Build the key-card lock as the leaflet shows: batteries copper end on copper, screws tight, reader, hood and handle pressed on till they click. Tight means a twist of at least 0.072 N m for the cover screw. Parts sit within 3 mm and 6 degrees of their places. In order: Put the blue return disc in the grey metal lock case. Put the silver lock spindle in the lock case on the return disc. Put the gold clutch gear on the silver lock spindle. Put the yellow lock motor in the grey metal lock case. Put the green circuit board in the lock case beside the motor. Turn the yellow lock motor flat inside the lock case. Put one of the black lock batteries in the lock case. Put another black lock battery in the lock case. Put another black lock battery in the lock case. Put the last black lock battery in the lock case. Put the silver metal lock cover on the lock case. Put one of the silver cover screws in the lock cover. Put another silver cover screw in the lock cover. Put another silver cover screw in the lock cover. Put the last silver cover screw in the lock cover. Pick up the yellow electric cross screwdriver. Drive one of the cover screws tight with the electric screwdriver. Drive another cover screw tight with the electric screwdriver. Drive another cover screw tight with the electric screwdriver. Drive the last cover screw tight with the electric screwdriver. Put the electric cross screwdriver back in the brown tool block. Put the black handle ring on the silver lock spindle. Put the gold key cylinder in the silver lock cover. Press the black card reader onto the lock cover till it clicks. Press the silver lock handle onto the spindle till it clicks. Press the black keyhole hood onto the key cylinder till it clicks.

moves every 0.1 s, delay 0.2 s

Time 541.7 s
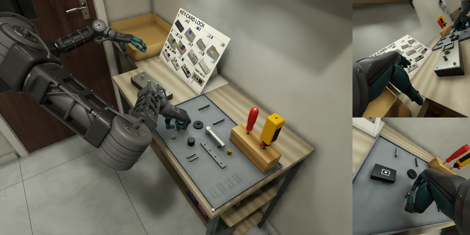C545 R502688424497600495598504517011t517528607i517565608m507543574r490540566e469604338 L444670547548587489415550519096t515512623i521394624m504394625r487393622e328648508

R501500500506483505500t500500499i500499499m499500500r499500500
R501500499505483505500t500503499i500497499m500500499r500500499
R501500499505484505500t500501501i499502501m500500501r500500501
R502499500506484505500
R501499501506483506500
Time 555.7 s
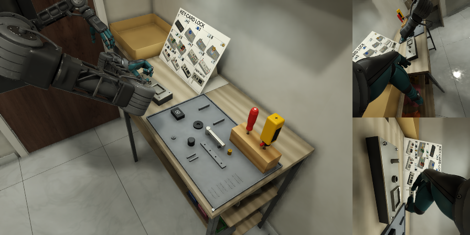C545 R474669479568566469549491587009t517529607i518564607m506543574r490540566e468621394 L402655548500600500416500554096t515512623i521394624m504394625r487393622e305629528

R520500451504519505500e504501465
R520499451503518506500e503499464
R520499451503518506500e502497463
R521499451504519505500e501495462
R520500450504519505500e500493462
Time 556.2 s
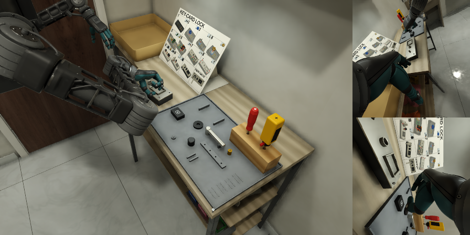C545 R483669455550574456573491568009t517529607i518564607m506543574r490540566e471621375 L402655548501600500416500555096t515512623i521394624m504394625r487393622e305629528

R520500450504518505500e499491461
R519500449504518505500e497490460
R518500448505518504500e496488460
R517501448505518503500e494486459
R516502447506518502500e492483460
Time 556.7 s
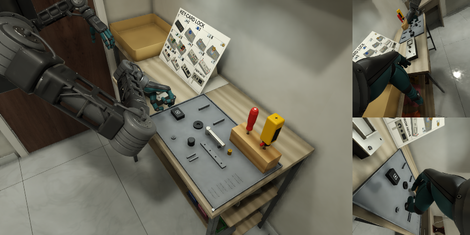C545 R493670425525583450593494536009t517529607i518564607m506543574r490540566e470616353 L402655548501600500416500554096t515512623i521394624m504394625r487393622e305629528

R515501446506519501500e491480460
R514502445507519501500e490476461
R513502445507518501500
R513502445507518501500
R513502445506518500500
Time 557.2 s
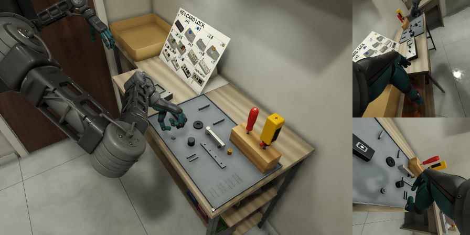C545 R500671397507589455600493503009t517529607i518564607m506543574r490540566e465604332 L402655548501600500416500555096t515512623i521394624m504394625r487393622e305629528

R514502445506518500500
R514503445507518501500
R514502445507518501500
R514503445507518500500
R515504446507519500500
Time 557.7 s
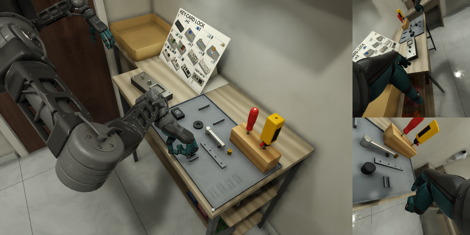C545 R506672368494594466595496470009t517529607i518564607m506543574r490540566e458587317 L402655548501600500416500555096t515512623i521394624m504394625r487393622e305629528

R520505449507519499500
R525507452506518498500
R531510456506518498500
R533512460506517497500
R527510470504513497500
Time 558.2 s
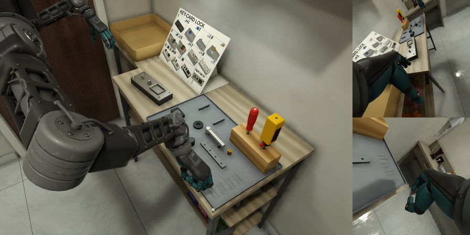C545 R517675345487597480582499442009t517529607i518564607m506543574r490540566e454576312 L402655548500600500416500555096t515512623i521394624m504394625r487393622e305629528

R518506480502509498500
R510503489501505499500
R506502495501502499500
R503501498
hold
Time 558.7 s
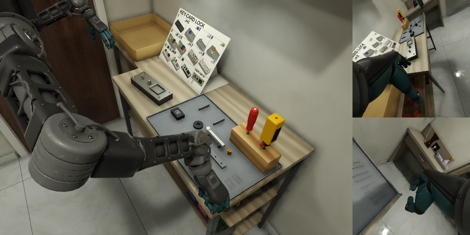C545 R526678335488598487572500430009t517529607i518564607m506543574r490540566e455578313 L402655548500600500416500555096t515512623i521394624m504394625r487393622e305629528

hold
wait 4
R503510500
R505520501
R505522502
R504519501500499500500
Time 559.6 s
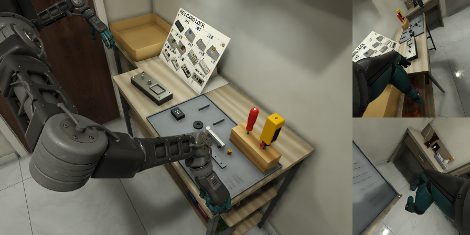C545 R527681335488598487572499430009t517529607i518564607m506543574r490540566e456582314 L402655548500600500416500555096t515512623i521394624m504394625r487393622e305629528

R502515500
R500512500
R500507500
R500504500
hold
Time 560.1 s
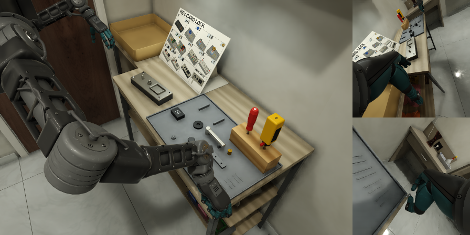C545 R528690335488598487572500431009t517529607i518564607m506543574r490540566e457587316 L402655548500600500416500555096t515512623i521394624m504394625r487393622e305629528

hold
hold
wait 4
Rt500505500i500496501
hold
Ri500495500
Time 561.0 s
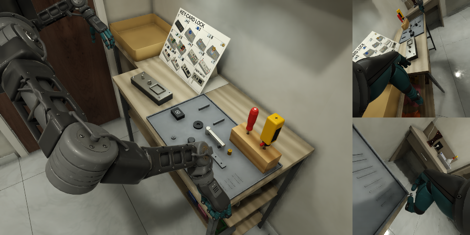C545 R529690335488598487572499431006t517531607i518562608m506543574r490540566e457588317 L402655548500600500416500555096t515512623i521394624m504394625r487393622e305629528

Rt500502500i500494500
Rt500502500i500494500
Rt500498500i501494500
Rt500496500i501494499
Rt501501498i501498498r500500499
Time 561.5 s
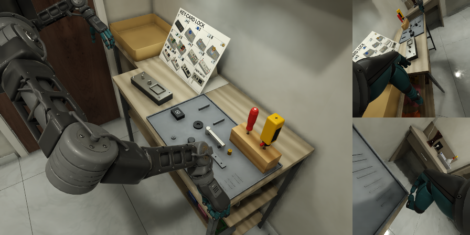C545 R529690335488598487572499431000t517534607i519555609m506543574r490540566e457588317 L402655548500600500416500555096t515512623i521394624m504394625r487393622e305629528

Rt501504498i501498497m500500497r500500497
Ri500499498
Rt500504499i500497499m500500497r500500497
Rm500500497r500500497
Rm500500497
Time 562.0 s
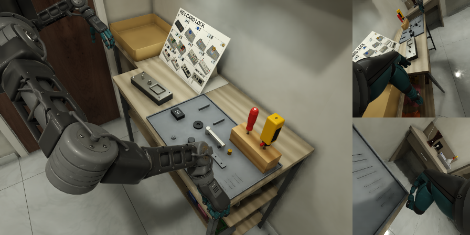C545 R529690335488598487572499431000t518534606i519553607m506543571r490540563e457588317 L402655548500600500416500555096t515512623i521394624m504394625r487393622e305629528

Rt500504498i501496499m500500497r500500497
Rm500500497
hold
Ri500497498m500501498r500501498
R500498500
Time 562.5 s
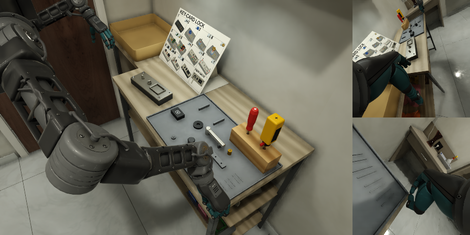C545 R529690335488598487572499431000t518534607i520553608m506543566r490540559e457588317 L402655548500600500416500555096t515512623i521394624m504394625r487393622e305629528

R500494500
R501490500
R501487502
R501487508
R502490517
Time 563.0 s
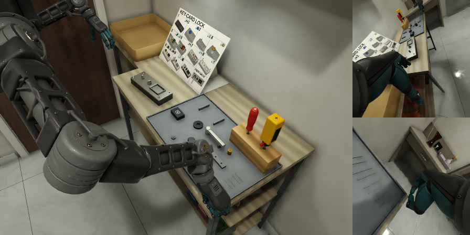C545 R529686336488598487572499431000t518534607i519553608m506544565r490541557e456585316 L402655548500600500416500555096t515512623i521394624m504394625r487393622e305629528

R503494524
R504495527
R505496527e508511510
R505496527e509510511
R504496523
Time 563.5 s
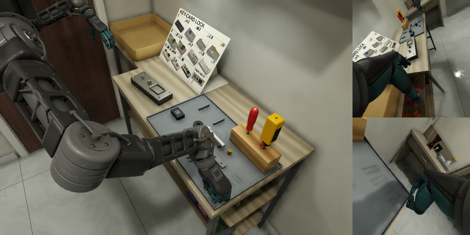C545 R530683347488598487572500431000t518534607i519553608m506544565r490541557e459589319 L402655548500600500416500555096t515512623i521394624m504394625r487393622e305629528

R502497516
R501499509
hold
hold
hold
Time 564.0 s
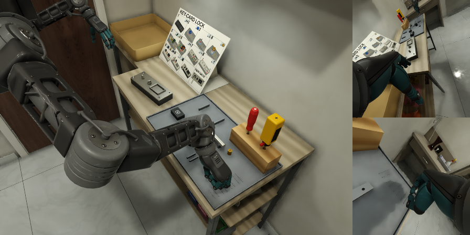C545 R531682355488598487572500431000t518534607i519553608m506544565r490541557e461592322 L402655548500600500416500555096t515512623i521394624m504394625r487393622e305629528

R500500500
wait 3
R494496517502494498500 L515496487503493497500
R488492534504488497500 L530493475506486495500
R486489541505486497500 L537493468507484494500e512517485
R486489542506486497500 L537493469508483493500e516519484
R486490543506486497500 L538494469508483493500e520520484
R485492542506485497500 L537497469508483494500e525520483
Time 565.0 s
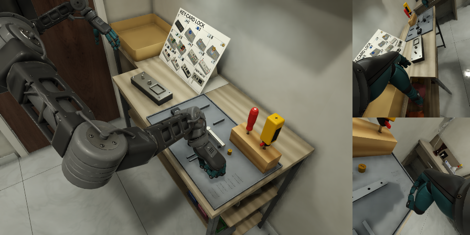C545 R527678371495600492584500446000t518534607i519553608m506544565r490541557e460591321 L416653537507599511406502535096t515512623i521394624m504394625r487393622e309635523

R486492542506485497500 L537499469508484494500e530522478
R487492541507486498500 L538501469509484495500e534522474
R487493542507486498500 L538503469509483495500e538521470
R487494542507485498500 L538504469509483496500
R486495542507485499500 L537507470509483497500
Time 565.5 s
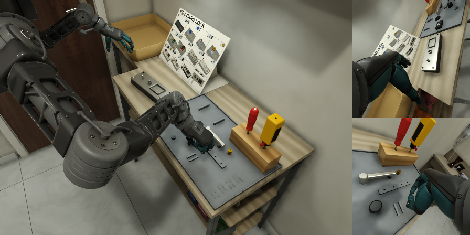C545 R520674393500600502595500469000t518534607i519553608m506544565r490541557e461592322 L436653521510595528401508506096t515512623i521394624m504394625r487393622e326647511

R486495542507486499500 L538509470510483497500e542509474
R487496543507486499500 L539512469510483498500e545502491
R487497543507485500500 L537512471510484499500e548497504
R487498543507485500500 L529510478508488499500e541495507
R487498542507485500500 L519507484505492499500e529494506
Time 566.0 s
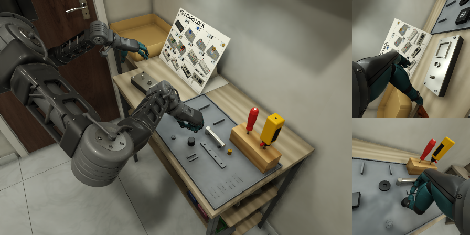C545 R513672414500599513600501493000t518534607i519553608m506544565r490541557e463598326 L453657507503590544403513480096t515512623i521394624m504394625r487393622e350650502

R486499542507485501500 L510505491503495499500e518495506
R486500543507486501500 L505502496e510496506
R487501543507486501500 L503501499e505498504
R487502542506485502500 L501501500500500500500
R487502542506485502500
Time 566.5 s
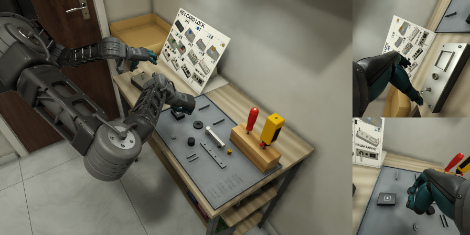C545 R505671439493597525597501523000t518534607i519553608m506544565r490541557e466605334 L461660501499586551406516470096t515512623i521394624m504394625r487393622e359648504

R488502542507485502500e508511522
R487504542507486503500t500505497m500500499r500501500e508510524
R488504543506486503500e508510526
R488505543506486503500
R488506542506486503500 L500500500
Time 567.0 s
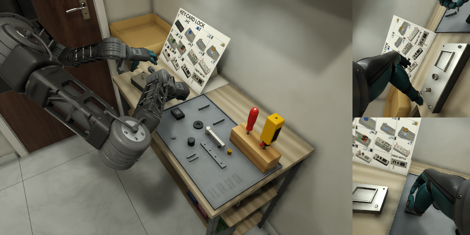C545 R499673460482593532589501545000t517534607i519553608m506544565r490542557e470611346 L461660501499586551406516470096t515512623i521394624m504394625r487393622e359648504

R489507539505486503500
R491508534505488503500
R494509520503493502500
R498509507
hold
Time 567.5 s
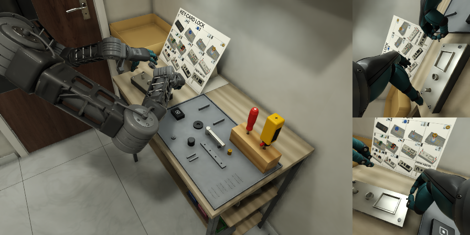C545 R493676480469589535576501565000t517535607i519553608m506544564r490542557e473615360 L461660501498586551406516470096t515512623i521394624m504394625r487393622e359648504

R500503499
hold
hold
hold
hold
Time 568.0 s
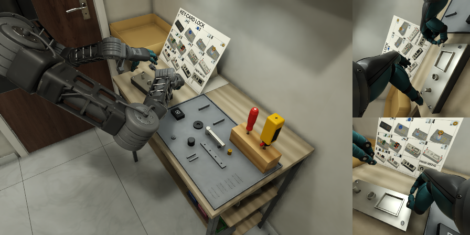C545 R493678481469589534575501566000t517535607i519553608m506544564r490542557e472616361 L461660501499586551406516470096t515512623i521394624m504394625r487393622e359648504

hold
L508500505500508500500e500495516
L516501509500515499500e499492527
L519500514501518498500
L519501513500519498500
L519502511500519498500
L519503512500519498500
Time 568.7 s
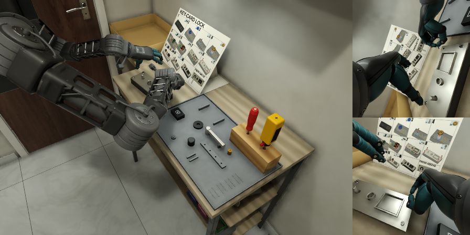C545 R493678481469589535575501566000t517535607i519553608m506544564r490542557e472616361 L469660506512586550402518493096t515512623i521394624m504394625r487393622e358645515

L520504514500518498500
L520506514499518498500
L519507513499519498500
L519507512499519498500
L520509512499519498500
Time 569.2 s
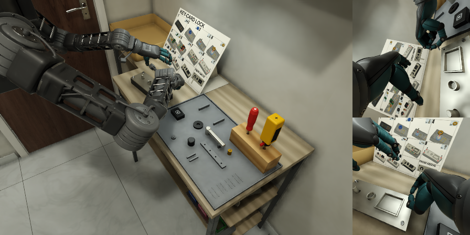C545 R493678481469589535575501566000t517535607i519553608m506544564r490542557e472616361 L480663512531585543406521526096t515512623i521394624m504394625r487393622e358638527

L520510513499519498500
L520511513499519499500
L519511513498518499500
L516509512498515499500
L512507510499511499500
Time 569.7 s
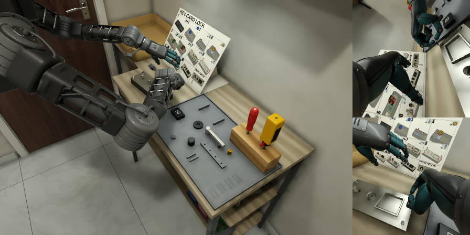C545 R493678481469589535575501566000t517535607i519553608m506544564r490542557e472616361 L491667518545585528420524555096t515512623i521394624m504394625r487393622e364627540

L508505506499508499500
L504504503
L501502501500502500500
L500501499
hold
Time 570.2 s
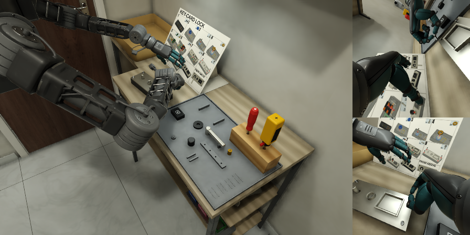C545 R493678481469589534575501566000t517535607i519553608m506544564r490542557e472616361 L495670521550584522428526565096t515512623i521394624m504394625r487393622e368620544

hold
hold
L500500500
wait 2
R500500500495500500500
R500501500490500500500
R500501501488500500500
R501502501487500500500
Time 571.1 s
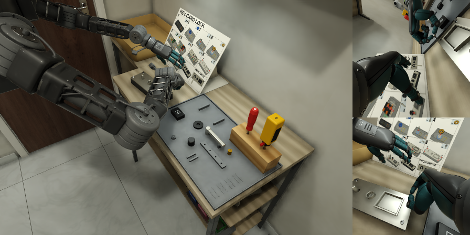C545 R493679480469591528575505565000t517535607i519553608m506544564r490542557e473615363 L495670521550584522428526565096t515512623i521394624m504394625r487393622e369619544

R501502500487500501500e508492518
R500502500487500501500
R501502500487500500500
R500502500488500500500
R500503500490500500500
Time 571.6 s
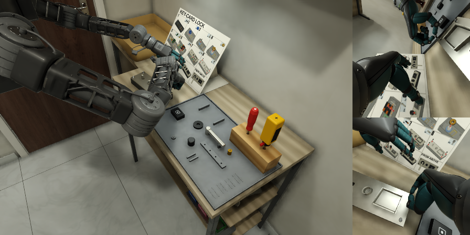C545 R493680480468594507575521562000t517535607i519553608m506544564r490542557e476612372 L495670521550584522428526565096t515512623i521394624m504394625r487393622e369619544

R500504500494500500500
R500503500497500500500
hold
R500500500
hold
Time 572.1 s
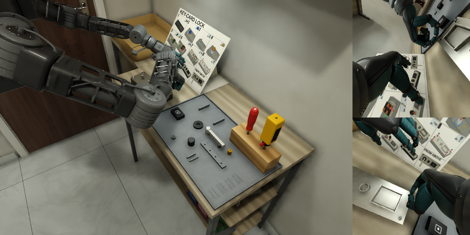C545 R493681479467594498575528560000t517535607i519553608m506544564r490542557e477611377 L495670521550584522428526565096t515512623i521394624m504394625r487393622e369619544

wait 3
R500502500
R500504500499500500500
R499504501496500500500
R500503502492500501500
R501502503490500501500
R501501503489500500500
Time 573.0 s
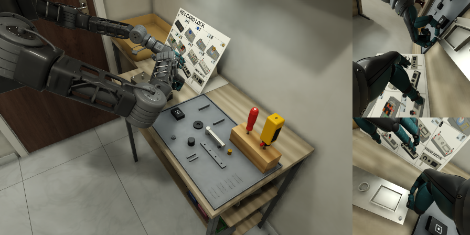C545 R492683479467594494575530559000t517535606i519553608m506544564r490542557e477612380 L495670521550584522428525565096t515512623i521394624m504394625r487393622e369619544

R500503502492500500500
R500504501495500500500
hold
R499504499
hold
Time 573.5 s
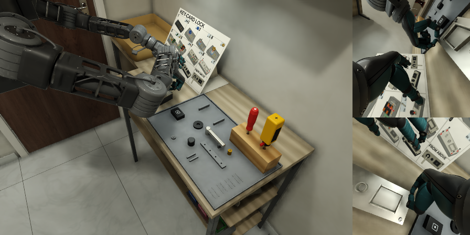C545 R493683480466592481575538554000t517535606i519553608m506544564r490542557e477610387 L495670521550584522428526565096t515512623i521394624m504394625r487393622e369619544

hold
R499503499
R499502499
R499501499
R499500499
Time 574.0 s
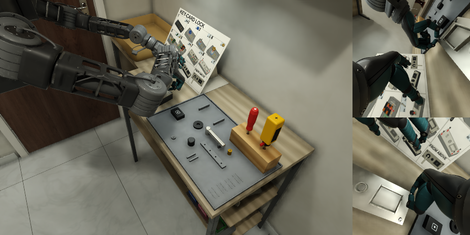C545 R493683480466592481575539554000t517535606i519553608m506544564r490542557e477610388 L495670521550584522428526565096t515512623i521394624m504394625r487393622e369619544

R499500499
R499501499
hold
hold
R501500500
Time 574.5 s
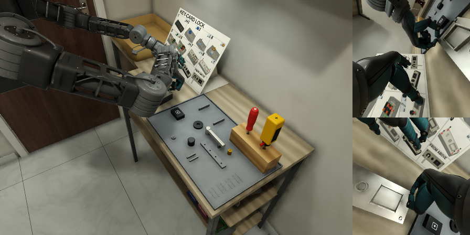C545 R492683480466592481575539554000t517535606i519553608m506544564r490542557e477611387 L495670521550584522428526565096t515512623i521394624m504394625r487393622e369619544

hold
R501500501
hold
R500500501
hold
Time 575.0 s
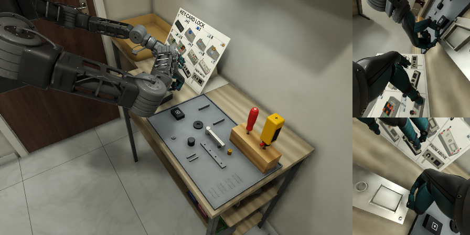C545 R492683480466592481575539554000t517535606i519553608m506544564r490542557e477611387 L495670521550584522428526565096t515512623i521394624m504394625r487393622e369619544

R499501500
hold
R499500499
hold
R500500499
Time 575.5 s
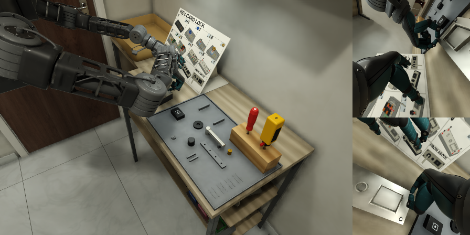C545 R492683480466592481575539554000t517535606i519553608m506544564r490542557e477611387 L495670521550584522428526565096t515512623i521394624m504394625r487393622e369619544

R501500500
hold
hold
R500500500
hold
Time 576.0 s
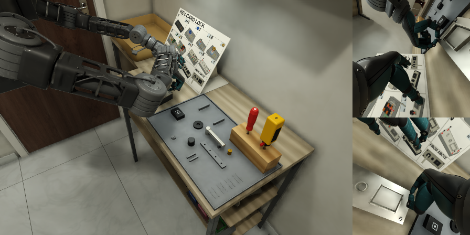C545 R492683480466592481575539554000t517535606i519553608m506544564r490542557e477611387 L495670521550584522428526565096t515512623i521394624m504394625r487393622e369619544

hold
R500501500
R500502500
hold
R500502500
R500501500
